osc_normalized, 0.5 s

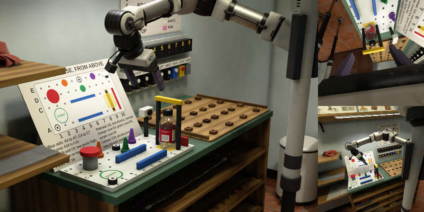R 415 469 245, 23 -48 -85, 90 43 -1, 90. Base. Camera -830 1109 568, 85 -46 -27, -48 -88 1

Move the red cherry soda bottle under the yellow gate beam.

done
